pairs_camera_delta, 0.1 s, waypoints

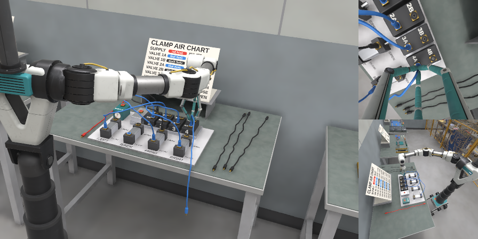R 61 -7 1780, -5 88 48, 97 -7 23, 3, tips 0 -8 200, 6 2 199, -8 5 201. Base. Camera 1803, 5 -87 -48

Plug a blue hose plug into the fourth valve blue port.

position x=+0 y=-1 z=+0 grip=-3 thumb thumb_x=+0 thumb_y=+1 thumb_z=-1 index index_x=+0 index_y=+2 index_z=+0 middle middle_x=+3 middle_y=-2 middle_z=-2 | base forward=+0 left=+1 turn_left=+0.0
